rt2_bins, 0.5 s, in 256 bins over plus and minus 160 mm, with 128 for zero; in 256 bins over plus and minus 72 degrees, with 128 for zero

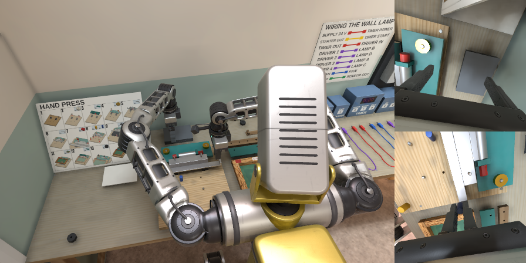R 383 67 109, 0 0 -100, 100 0 0, 13. L 577 231 92, 0 0 -100, 100 0 0, 110. Base. Camera -216 229 814, 72 -10 -68, -17 -99 -3

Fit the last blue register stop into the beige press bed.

0 90 179 101 128 128 128 240 128 128 128 128 128 128 0 128 128 128
